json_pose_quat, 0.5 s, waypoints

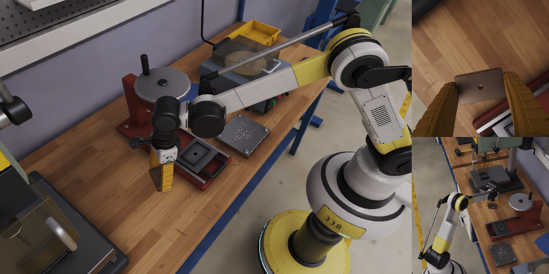R 464 -525 971, 14 -7 -99, -43 -90 0, 77. Camera 777 -136 1720, -54 -38 -75, -61 79 4
{"arm": {"position": [0.464, -0.525, 0.971], "rotation": [0.017, 0.973, -0.218, 0.078], "gripper": 0.077}}

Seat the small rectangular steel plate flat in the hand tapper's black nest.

{"arm": {"position": [0.373, -0.514, 0.976], "rotation": [0.039, 0.871, -0.484, 0.068], "gripper": 0.067}}
